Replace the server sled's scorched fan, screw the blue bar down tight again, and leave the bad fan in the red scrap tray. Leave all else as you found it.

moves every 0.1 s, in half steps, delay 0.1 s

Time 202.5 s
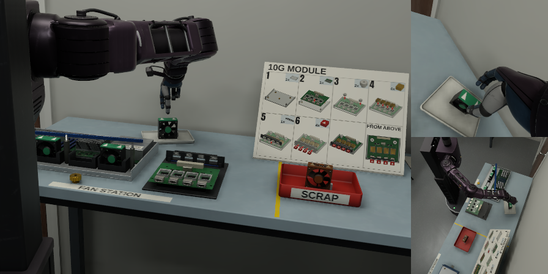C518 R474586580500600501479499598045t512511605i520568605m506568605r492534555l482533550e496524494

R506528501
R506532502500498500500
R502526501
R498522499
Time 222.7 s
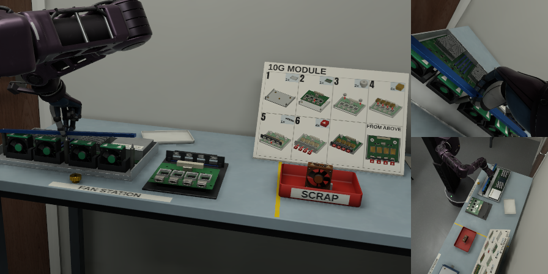C518 R414589518511599499520499598010t513528605i520551605m505551605r492535547l482535543e461516469

R499502497501500503500
R499502497
R498500499501500503500
R498500499
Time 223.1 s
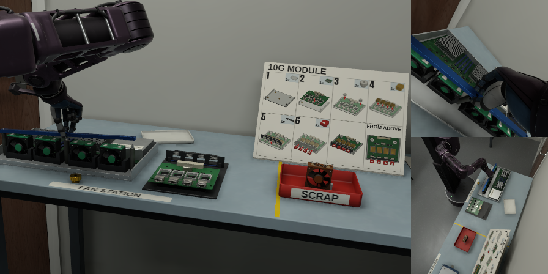C518 R414590517509600499520499598010t513528604i520551605m505551605r492535547l482535543e462517468

hold
hold
hold
R499502497501500503500
R499504497502498505500t500515495i499493498r500501500
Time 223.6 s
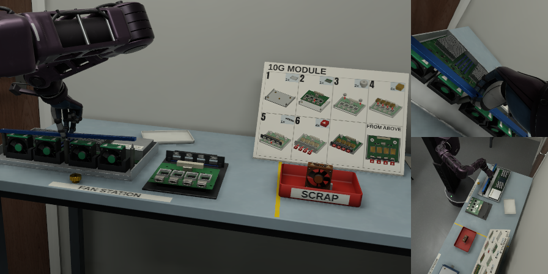C518 R414590518508600499520499598010t513528605i520551605m505551605r492535547l482535543e463517468

R499506497501500507500
R499506497501500507500
R499508497501500507500
R499508497501500507500t501511496i499494498m500495498
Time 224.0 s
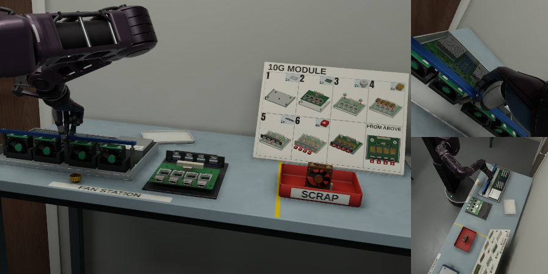C518 R414592517504600500520499598011t512528604i520551606m505551605r492536547l482535543e464519467

R499504497502500505500t500504499i500498499m500498499
Rt500499500i500501500m500501500
Rt500497500i500503500m500503500
Rt500495500i500505500m500505500
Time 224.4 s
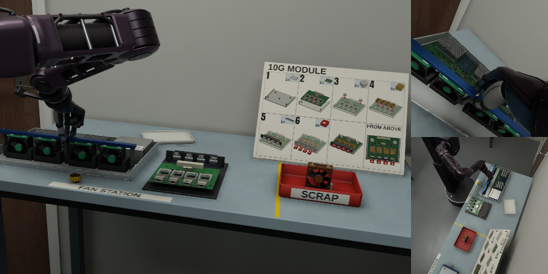C518 R414593517500600501520499598013t512526605i520552605m505552605r492536547l482535543e466520465

Rt500488499i500512499m500512500r500498502l500499501
Rt500490500i500510500m500509501r500499503l500498505
Rm500506500r500498506l500499503
hold
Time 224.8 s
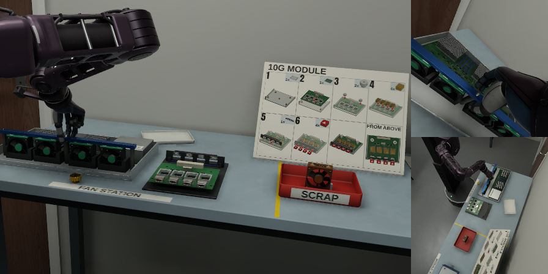C518 R414593517500600501520499598034t512516604i520563605m505562605r492535550l482533546e466520465

Rt501500500r500500503l500500501
Rr500500502
Rr500500502
Rl501500501
Rl501500501
Rl500500501
Rl500500501
R499490497500498500500l500500501
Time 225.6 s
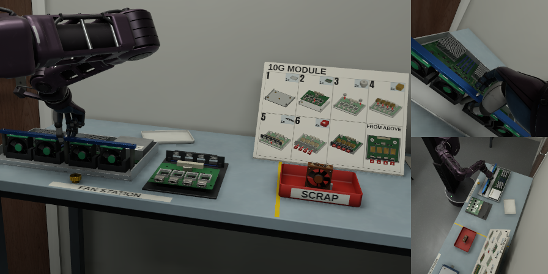C518 R414593517500600501520499598035t513516604i520563605m505563605r492534555l482533548e466520465

R501476494500494500500l500500501
R504472484500484500500l500500501
R509480473500466500500e533482464
R517490460500448500500e550482443
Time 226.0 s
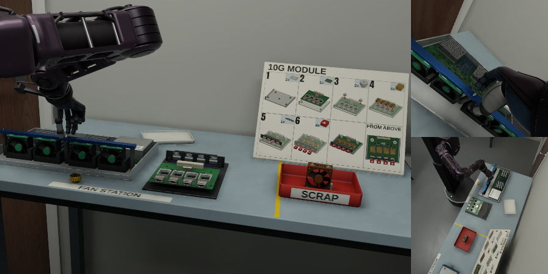C518 R415589516500600501515499599035t513516604i520563605m505563605r492534555l482533549e468518463

R525494447500432500500
R529494438500422500500e564500410
R529494432498416499500e556502411
R528494434498416499500e547498416
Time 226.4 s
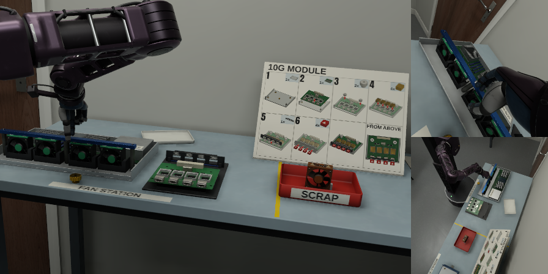C518 R419588506500600501472499596035t513516604i520563605m505563605r492534555l482533550e479516450

R525494441500424500500e530496435
R520500452501436503500e523508447
R517510460499446502500e517524460
R513522471500460500500e510532476
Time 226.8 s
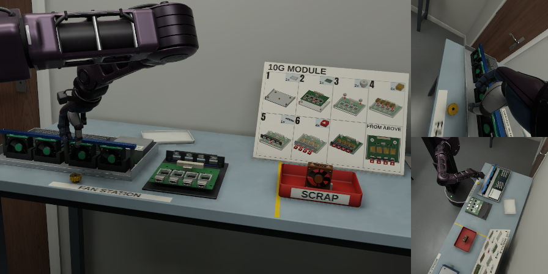C518 R425587494500600502427499568035t513516604i520563605m505563605r492534555l482533550e486516436

R508538482498476499500
R501544492498488499500
R499538497
R498524499
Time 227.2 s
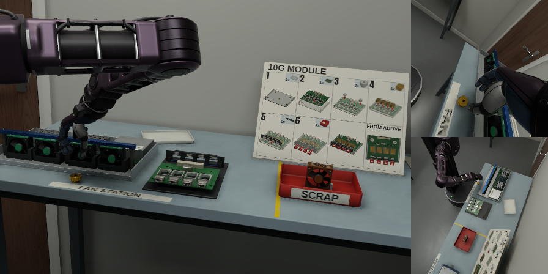C518 R427594490499600501415499552035t513516604i520563605m505563605r492534555l482533550e487522433

R498512499
R498504499
R496502498
hold
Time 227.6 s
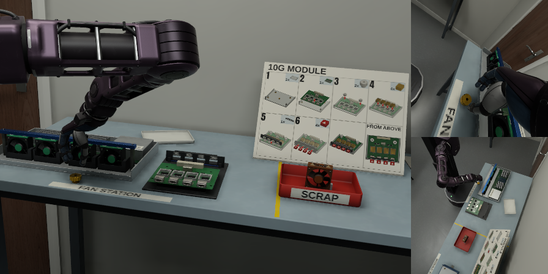C518 R427597490500600501415499552035t513516604i520563605m505563605r492534555l482533550e487523434

hold
hold
R496516498
R497530497
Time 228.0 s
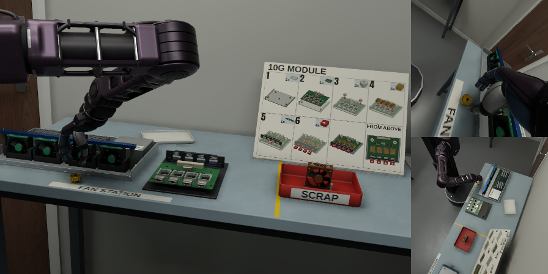C518 R426597489500600501415499552035t513516604i520563605m505563605r492534555l482533550e487523435

R498534495e497526501
R499530497e500520500
R499524497e499512502
R498520499e498508504
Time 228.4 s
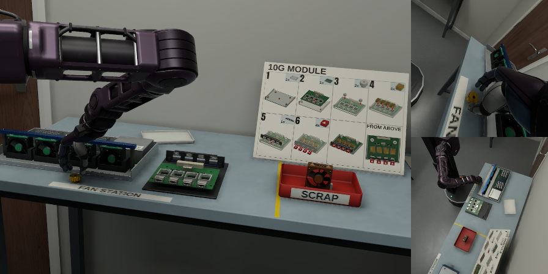C518 R426604489499600501415499552035t513516604i520563605m505563605r492534555l482533550e486527436

R497516501
R496516498
hold
hold
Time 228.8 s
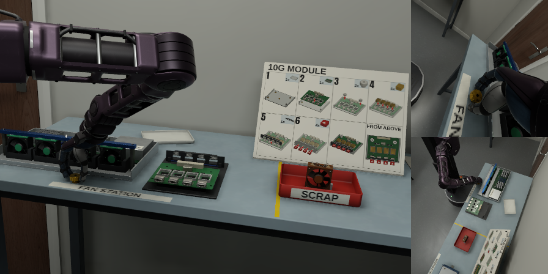C518 R426608489499600501415499552035t513516604i520563605m505563605r492534555l482533550e486528437

R498500499
Rt500505500i500495500m500496500
hold
Ri500495500m500496500
Rt500504500i500495500m500496500
